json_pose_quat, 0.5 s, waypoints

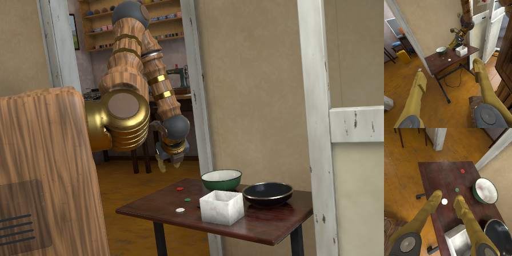R 393 -400 752, 77 -2 -64, 7 -99 12, 28. L 338 63 900, 15 -96 -22, -99 -16 3, 100. Camera -825 -139 1045, 95 -27 -15, -29 -95 -12
{"right": {"position": [0.393, -0.400, 0.752], "rotation": [0.038, 0.903, 0.058, 0.424], "gripper": 0.028}, "left": {"position": [0.338, 0.063, 0.900], "rotation": [0.414, 0.601, -0.500, 0.467], "gripper": 0.100}}

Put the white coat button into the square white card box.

{"right": {"position": [0.438, -0.408, 0.674], "rotation": [0.062, 0.936, -0.185, 0.293]}, "left": {"rotation": [0.413, 0.601, -0.500, 0.468]}}
